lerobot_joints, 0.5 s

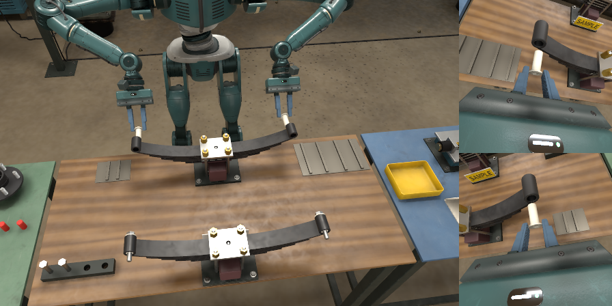R joints 104 59 -122 123 -143 57 -94, 516 -246 168, 71 0 -71, 0 -100 0, 27. L joints 105 60 -124 124 -146 55 -93, 513 247 168, 72 -2 -69, -2 -100 1, 27. Torso joints 462. Base. Camera 1346 -62 1004, -63 9 -77, 13 99 1
{"right_j1.pos": 104.5, "right_j2.pos": 58.9, "right_j3.pos": -122.0, "right_j4.pos": 122.7, "right_j5.pos": -143.1, "right_j6.pos": 56.5, "right_j7.pos": -94.1, "right_grip.pos": 24, "left_j1.pos": 105.4, "left_j2.pos": 60.1, "left_j3.pos": -123.9, "left_j4.pos": 124.0, "left_j5.pos": -146.1, "left_j6.pos": 54.9, "left_j7.pos": -92.7, "left_grip.pos": 24, "t1.pos": 462.5, "forward.pos": 0.0, "left.pos": 0.0, "turn_left.pos": 0.0}

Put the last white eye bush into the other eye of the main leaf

{"right_j1.pos": 105.5, "right_j2.pos": 60.0, "right_j3.pos": -121.6, "right_j4.pos": 122.9, "right_j5.pos": -143.1, "right_j6.pos": 56.2, "right_j7.pos": -95.4, "right_grip.pos": 0, "left_j1.pos": 106.6, "left_j2.pos": 60.6, "left_j3.pos": -123.4, "left_j4.pos": 123.5, "left_j5.pos": -144.5, "left_j6.pos": 54.8, "left_j7.pos": -94.0, "left_grip.pos": 0, "t1.pos": 462.5, "forward.pos": 0.1, "left.pos": -0.1, "turn_left.pos": 0.0}
